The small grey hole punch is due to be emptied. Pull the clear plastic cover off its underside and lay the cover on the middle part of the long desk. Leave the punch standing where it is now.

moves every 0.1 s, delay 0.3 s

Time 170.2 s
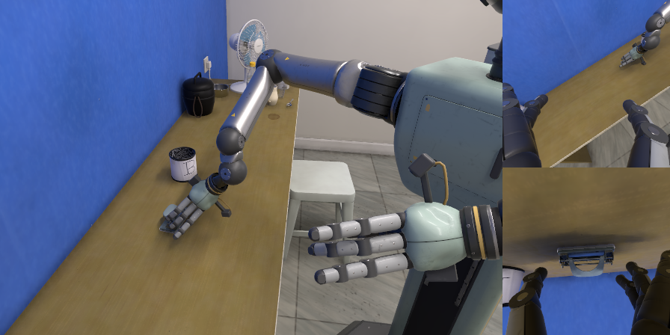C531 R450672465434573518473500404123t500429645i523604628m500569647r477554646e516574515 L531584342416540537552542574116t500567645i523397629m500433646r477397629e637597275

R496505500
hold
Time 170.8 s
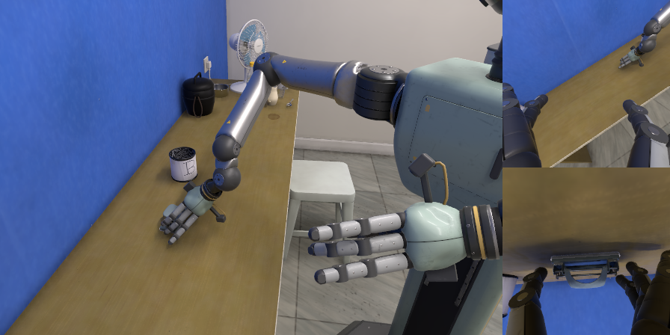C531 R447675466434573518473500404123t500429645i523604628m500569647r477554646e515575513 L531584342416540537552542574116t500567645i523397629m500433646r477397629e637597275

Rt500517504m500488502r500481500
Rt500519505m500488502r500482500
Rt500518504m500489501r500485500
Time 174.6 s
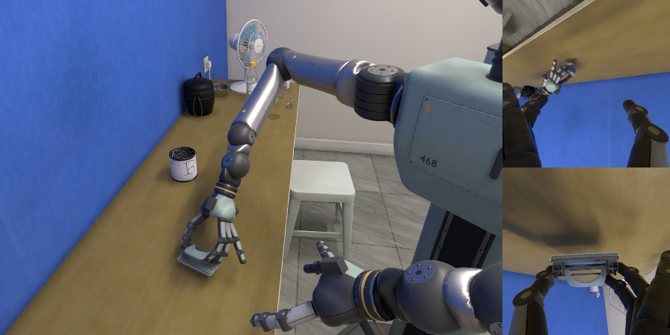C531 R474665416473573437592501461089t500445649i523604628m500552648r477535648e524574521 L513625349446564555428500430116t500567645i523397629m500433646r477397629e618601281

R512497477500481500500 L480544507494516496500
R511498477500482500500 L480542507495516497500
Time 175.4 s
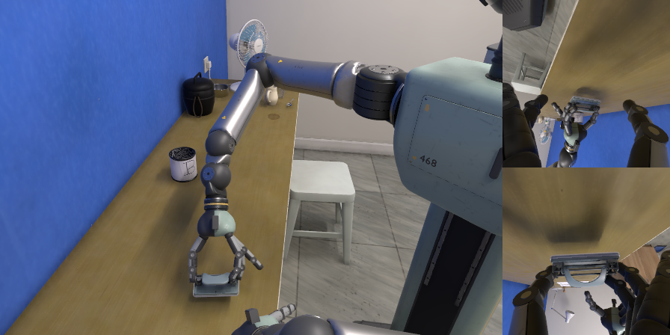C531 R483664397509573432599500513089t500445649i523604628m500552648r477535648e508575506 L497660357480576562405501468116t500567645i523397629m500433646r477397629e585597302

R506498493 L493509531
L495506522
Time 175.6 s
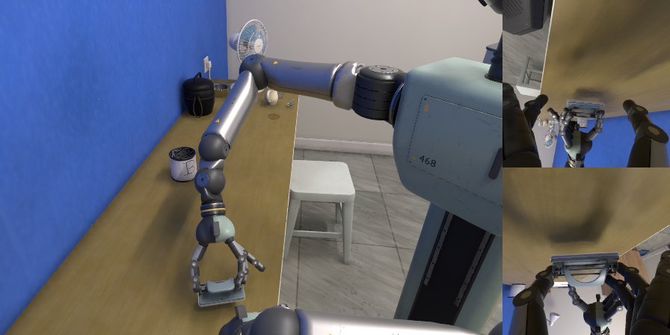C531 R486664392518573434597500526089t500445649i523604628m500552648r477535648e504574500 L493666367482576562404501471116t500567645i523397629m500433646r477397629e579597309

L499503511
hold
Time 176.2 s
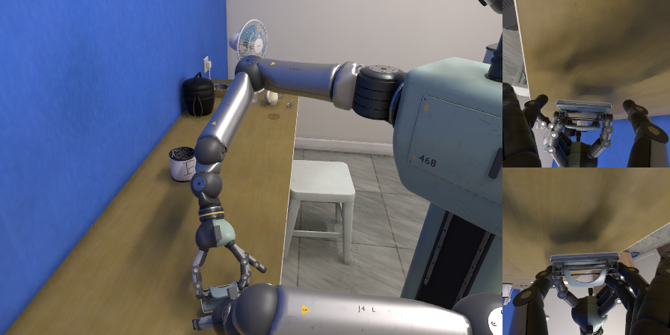C531 R486664391519573435596500529089t500445649i523604628m500552648r477535648e503574498 L491668375482577562404501471116t500567645i523397629m500433646r477397629e576599316

L499502512504500501500
R501499500500499500500 L499503514504500501500
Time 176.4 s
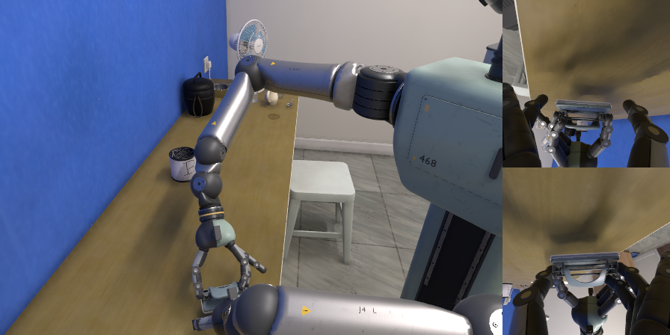C531 R486664391519573435596500529089t500445649i523604628m500552648r477535648e503574498 L490668376482576562404501471116t500567645i523397629m500433646r477397629e576599316

L499502514
L498500512502500500500
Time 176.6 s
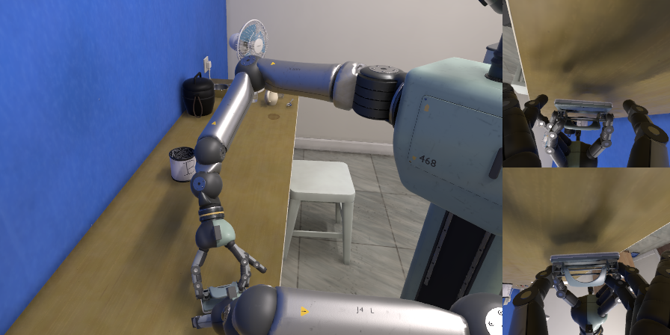C531 R486664391519573435596500528089t500445649i523604628m500552648r477535648e503574498 L490669378481574565404501471116t500567645i523397629m500433646r477397629e575600317

L498498512
L499498510
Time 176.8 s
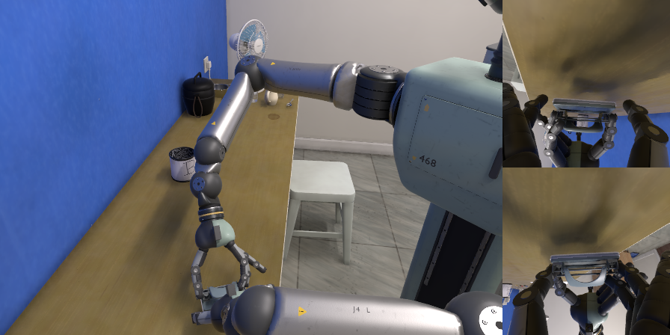C531 R486664391520573435596500529089t500445649i523604628m500552648r477535648e503574498 L489670382481573566404502471116t500567645i523397629m500433646r477397629e575601319

L499498508
L500498506
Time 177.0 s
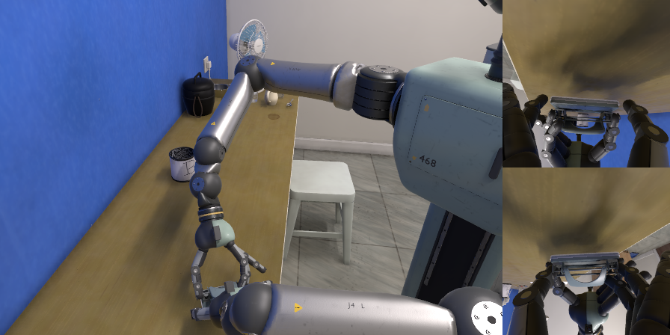C531 R486664391520573435596500529089t500445649i523604628m500552648r477535648e503574498 L488669384482572567404502471116t500567645i523397629m500433646r477397629e574601321

hold
hold
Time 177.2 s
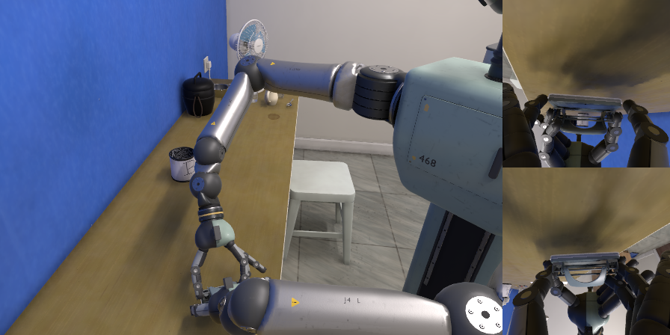C531 R486664391520573435596500529089t500445649i523604628m500552648r477535648e503574498 L488669386481572567404502471116t500567645i523397629m500433646r477397629e573601323

hold
Lt500491501m500512502
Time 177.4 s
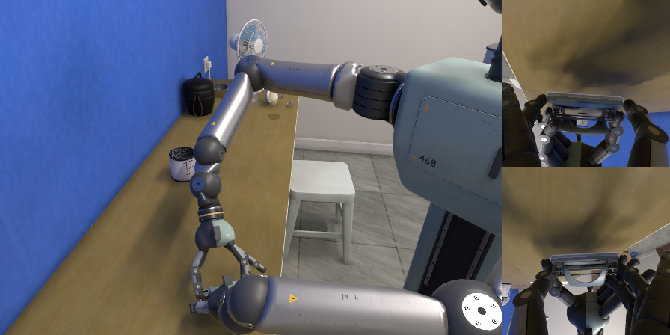C531 R486664391520573435596500529089t500445649i523604628m500552648r477535648e503574498 L487669387481572567404502471116t500567645i523397629m500433646r477397629e573601323

Lm500515502
Lt500491501m500515502
Lt500492500m500517501
Lt500492500m500520502
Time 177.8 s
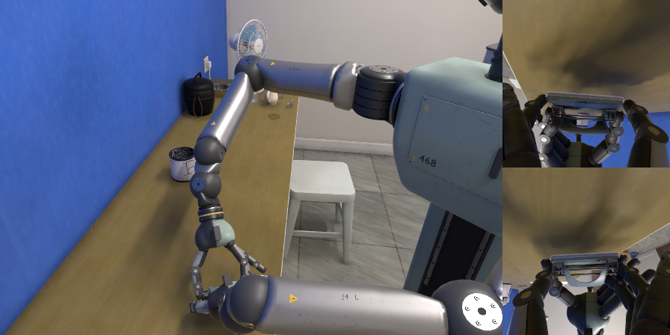C531 R486664391520573435596500529089t500445649i523604628m500551648r477535648e503574498 L488669387482572567404502471105t500562645i523397629m500440647r477397629e573601323

hold
Lt500490500
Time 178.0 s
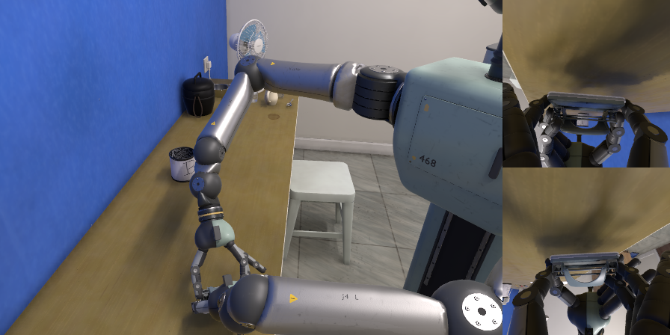C531 R486664391520573435596500529089t500444649i523604628m500551648r477534648e503574498 L488669387482572567404502471102t500561645i523397629m500441647r477397629e573601323

Lt500488500
Lt500485500
Lt500481501m500519501
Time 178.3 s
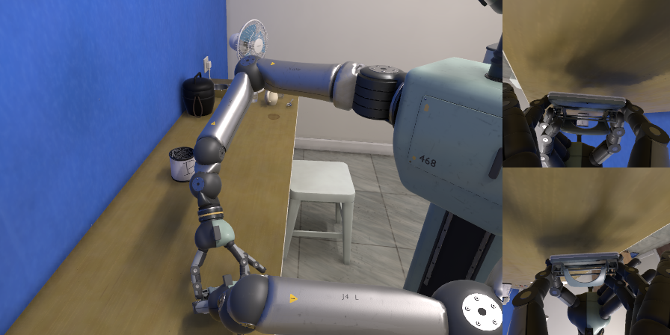C531 R486664391520573435596500529089t500444649i523604628m500551648r477534648e503574498 L488669387482572567404502471101t500561645i523397629m500442648r477397629e573601323

hold
hold
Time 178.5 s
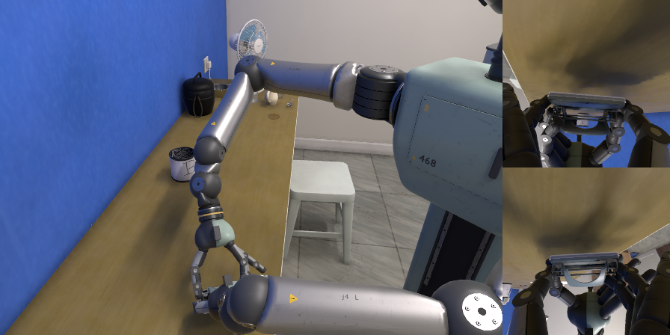C531 R486664391520573435596500529089t500444649i523604628m500551648r477534648e503574498 L488669387482572567404502471101t500559644i523397629m500441648r477397629e573601323

hold
hold
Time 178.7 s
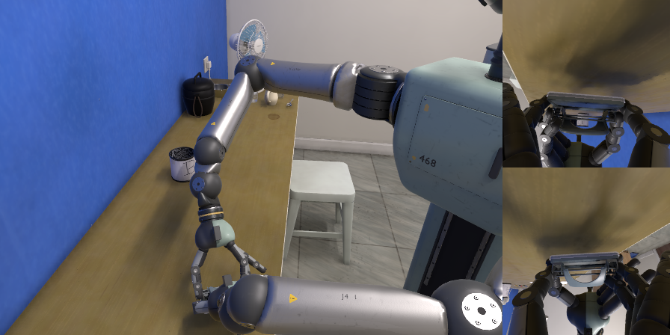C531 R486664391520573435596500530089t500444649i523604628m500551648r477534648e503574498 L487669387482572567404502471100t500558645i523397629m500440647r477397629e573601323

L502500500
L502502500
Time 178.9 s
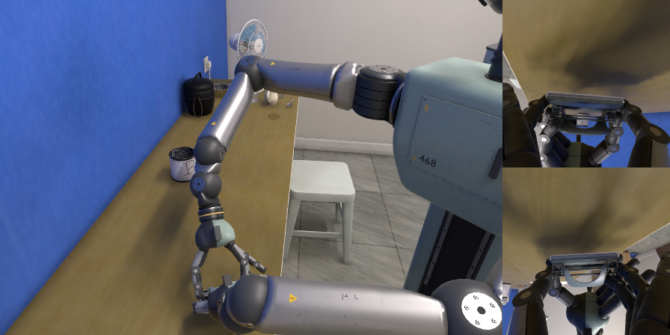C531 R486664391520573435596500530089t500444649i523604628m500551648r477534648e503574498 L487669387482572567404502471100t500557645i523397629m500439647r477397629e573601323

L502503501
L502504500
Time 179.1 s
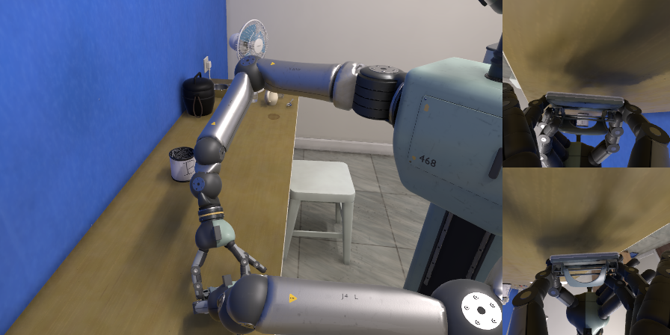C531 R486664391520573435596500530089t500444649i523604628m500551648r477534648e503574498 L487669387482572567404502471100t500557645i523397629m500439647r477397629e573601323

L502504500
L502505499
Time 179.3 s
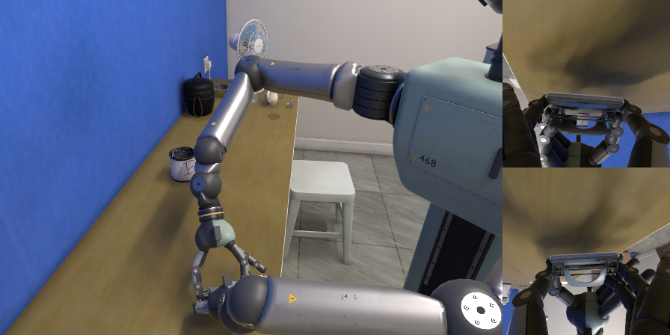C531 R486664391520573435596500529089t500444649i523604628m500551648r477534648e503574498 L487670387482572567404502471100t500557645i523397629m500439647r477397629e573601324

L503504498
L504505496
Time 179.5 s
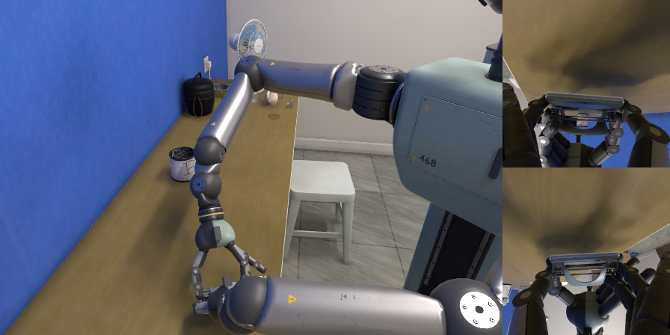C531 R486664391520573435596500529089t500444649i523604628m500551648r477534648e503574498 L487671387482572567404502471100t500557645i523397629m500439647r477397629e573602324

L504505494
L504505493
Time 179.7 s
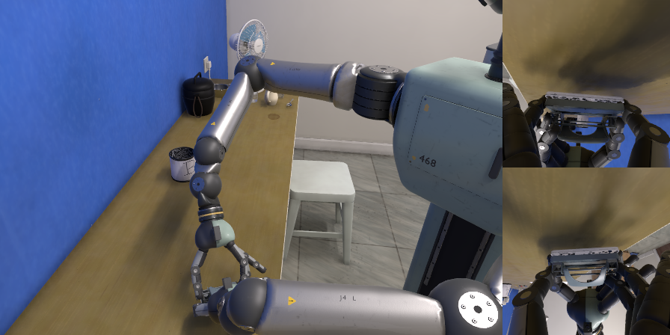C531 R486664391520573435596500529089t500444649i523604628m500551648r477534648e503574498 L487672387482572567404502471100t500557645i523397629m500439647r477397629e573602324

L503503495
hold
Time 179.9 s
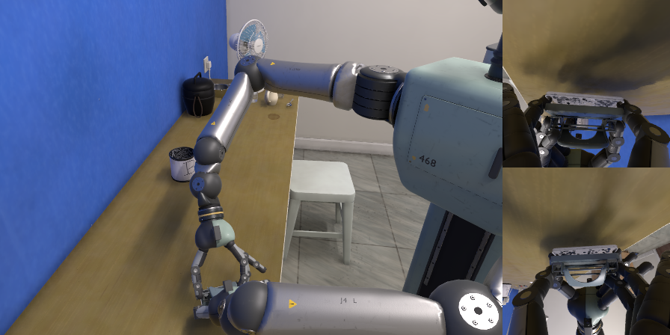C531 R486664391520573435596500529089t500444649i523604628m500551648r477534648e503574498 L488674385481572567404502471100t500557645i523397629m500439647r477397629e573602323

hold
hold
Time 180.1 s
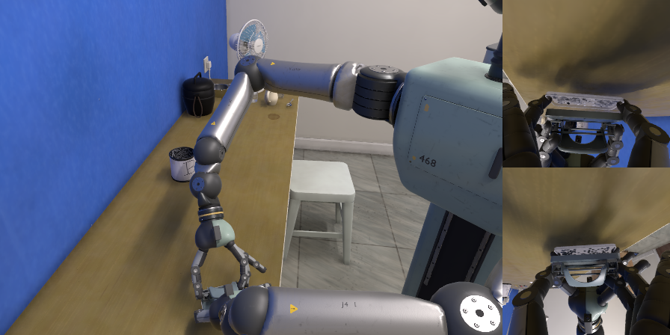C531 R486664391520573435596500529089t500444649i523604628m500551648r477534648e503574498 L488675384481572567404502471100t500557645i523397629m500439647r477397629e573603323

hold
hold
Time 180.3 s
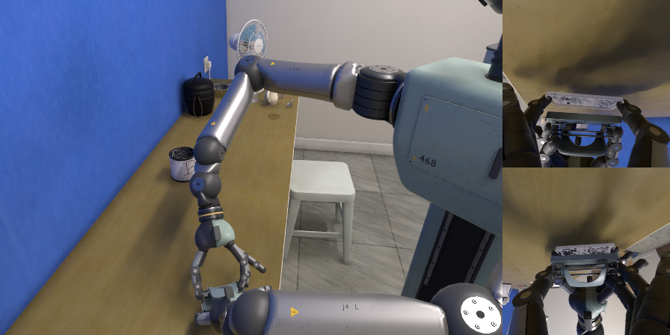C531 R486664391520573435596500529089t500444649i523604628m500551648r477534648e503574498 L488675384481572567404502471100t500557645i523397629m500439647r477397629e573603323

R500496506 L502499500499500500500
R497493514500501500500 L502499501499499500500
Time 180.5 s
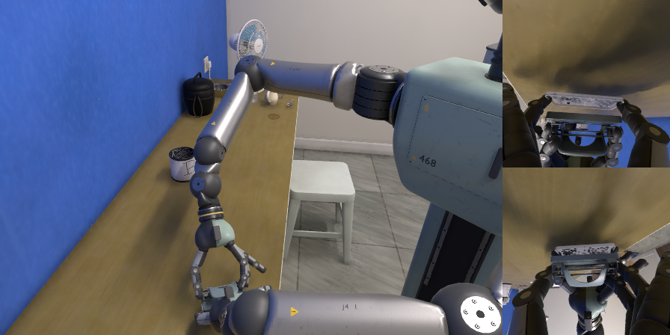C531 R486664391520573435596500529089t500444649i523604628m500551648r477534648e503574498 L488675384481572567404502471100t500557645i523397629m500439647r477397629e573603323

R493490523499504500500 L502498501498498500500
R491490530499508501500 L502499501497498500500
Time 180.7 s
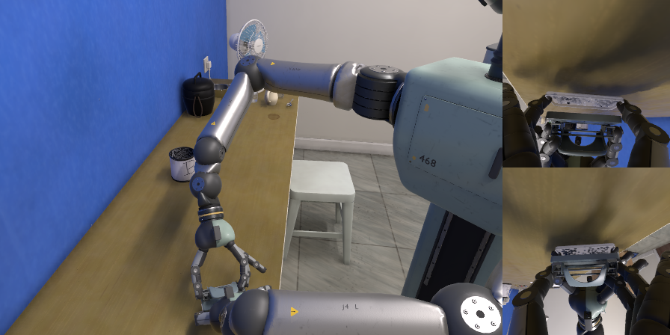C531 R486664391520573435596500529089t500444649i523604628m500551648r477534648e503574499 L488675384481572567404502471100t500557645i523397629m500439647r477397629e573603323

R490494529500513501500 L501499501498498499500
R491498524500517501500 L502499502498498499500
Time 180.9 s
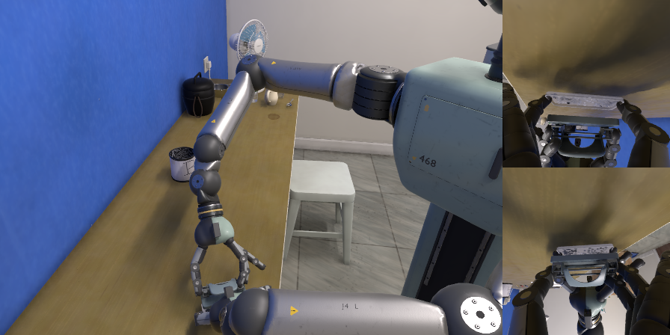C531 R485663395519573435596500528089t500444649i523604628m500551648r477534648e506574503 L488675384481573566405502470100t500557645i523397629m500439647r477397629e574603323

R492500521500518500500 L501499501497498499500
R492501520499518500500 L501500500497498499500
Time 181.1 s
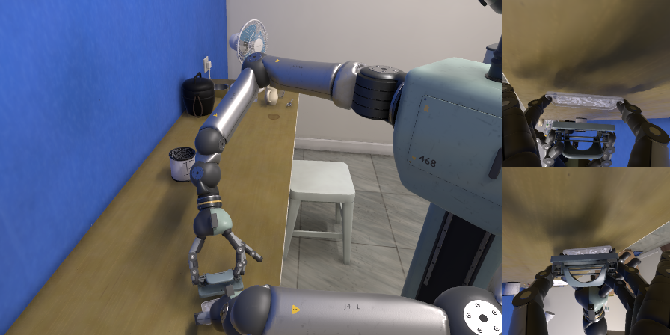C531 R482661403512573433598501518089t500444649i523604628m500551648r477534648e511574509 L488675384480575564405502468100t500557645i523397629m500439647r477397629e574603323

R492501519499518501500 L501499501498498499500
R492501520500518501500 L502499501498497500500
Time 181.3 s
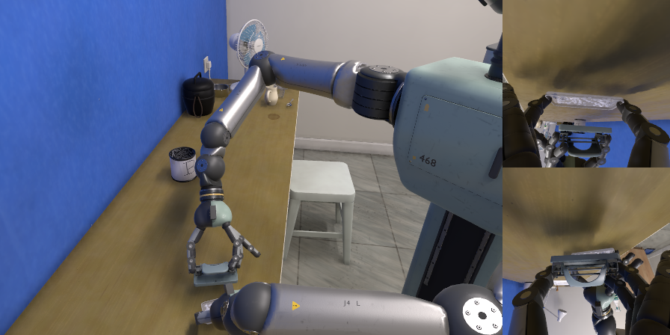C531 R480661407504573432600501507089t500444649i523604628m500551648r477534648e516574514 L488675385480576562406502467100t500557645i523397629m500439647r477397629e574603323

R492501520500518501500 L502499501497497500500
R493501520499518501500 L502500500497498499500
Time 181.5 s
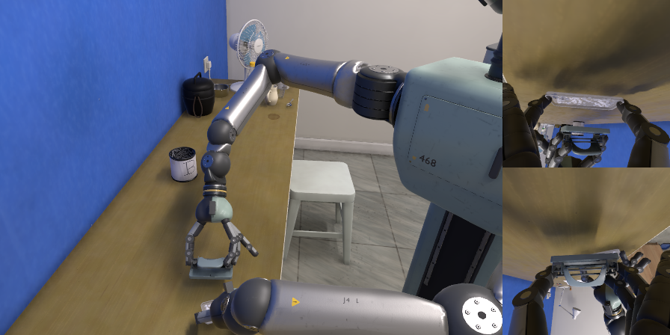C531 R477662412492572431599501490089t500444649i523604628m500551648r477534648e520574518 L488675385480577560406502465100t500557645i523397629m500439647r477397629e574603323

R492501520499518501500 L501499501498498499500
R492501520500518501500 L501499501498498499500
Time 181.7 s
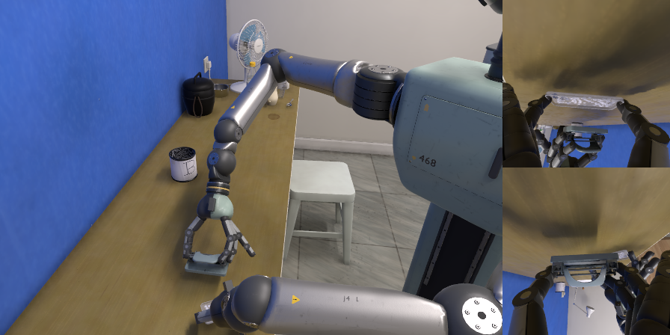C531 R475662415485572433598501480089t500444649i523604628m500551648r477534648e524574521 L488675385478578559407502463100t500557645i523397629m500439647r477397629e574603322

R492500519500518501500 L501499501498498499500
R492500519500518501500e511502506 L501499501497498499500
